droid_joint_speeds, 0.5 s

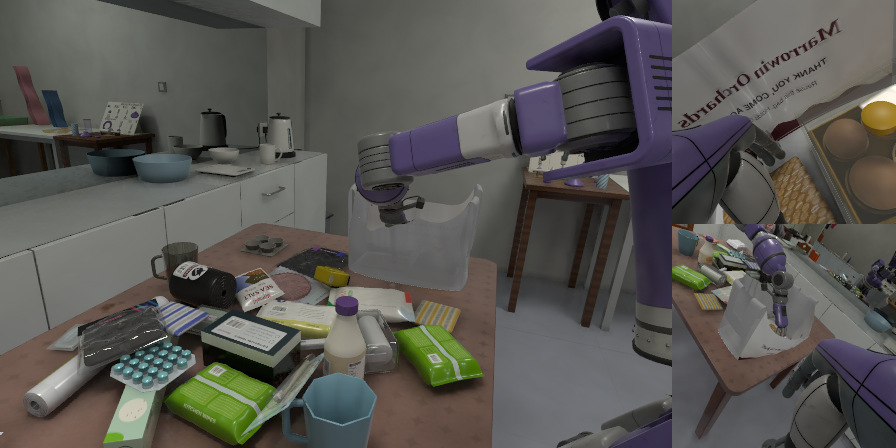R joints 89 68 -45 81 111 -91 -55, 481 -364 303, -5 2 -100, 36 93 0, 31, tips 15 15 124, 15 79 125, 6 43 74, -10 40 66. L joints 93 31 -93 71 83 -43 -6, 569 96 33, -14 8 -99, -68 72 15, 88, tips 15 4 124, 21 -98 126, 4 -99 125, -13 -99 121. Torso joints 446. Base. Camera -292 747 465, 84 -44 -31, -45 -89 4

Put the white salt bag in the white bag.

[0.00, 0.00, 0.00, 0.00, 0.00, 0.00, 0.00, 0.67, 0.000, 0.000, 0.000, 0.000, 0.000, 0.000, 0.000, 0.000, 0.000, 0.000, 0.000, 0.000, 0.37, 0.30, 0.02, 0.55, -0.09, -0.31, 0.58, 0.08, 0.000, 0.000, 0.000, 0.000, 0.000, 0.000, 0.000, 0.000, 0.000, 0.000, 0.000, 0.000, 0.000, 0.000, 0.000, 0.000]
